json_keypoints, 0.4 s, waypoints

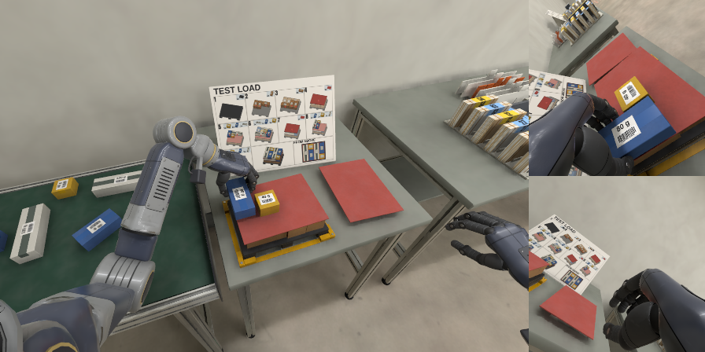R 431 -360 172, 64 30 -71, 64 30 71, 23, tips 15 28 125, 21 65 126, 4 65 125, -12 66 121, -28 67 110. L 537 135 123, 0 0 -100, -41 91 0, 49, tips 15 -15 124, 21 -79 125, 4 -80 125, -13 -79 122, -27 -77 109. Base. Camera 113 10 643, 68 9 -73, 12 -99 0
{"right": {"points": [354.2, -396.9, 256.9, 417.1, -366.9, 156.9, 444.4, -354.0, 187.1], "thumb": [14.9, 27.7, 124.9], "index": [21.2, 65.4, 125.7], "middle": [3.9, 65.3, 125.2], "ring": [-12.4, 66.2, 121.2], "little": [-27.8, 67.3, 109.6]}, "left": {"points": [536.9, 135.4, 242.6, 522.9, 166.8, 122.6, 551.5, 104.0, 122.6], "thumb": [15.0, -15.4, 124.3], "index": [21.1, -79.2, 125.1], "middle": [3.7, -79.5, 125.1], "ring": [-12.9, -79.1, 121.7], "little": [-27.3, -77.1, 109.1]}, "base": [0.0, 0.0, 0.000]}

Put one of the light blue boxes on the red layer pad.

{"right": {"points": [354.3, -397.0, 256.8, 417.2, -367.0, 156.9, 444.4, -354.2, 186.9], "thumb": [14.5, 26.9, 124.9], "index": [21.1, 66.4, 125.7], "middle": [3.9, 64.6, 125.2], "ring": [-12.5, 66.2, 121.2], "little": [-27.7, 66.6, 109.6]}, "left": {"points": [538.0, 128.0, 229.2, 527.2, 152.4, 109.2, 549.2, 103.7, 109.2], "thumb": [14.9, -29.2, 122.3], "index": [20.9, -72.5, 124.3], "middle": [4.0, -76.0, 124.7], "ring": [-12.0, -76.2, 121.6], "little": [-28.0, -75.9, 109.1]}, "base": [0.1, -0.1, 0.000]}
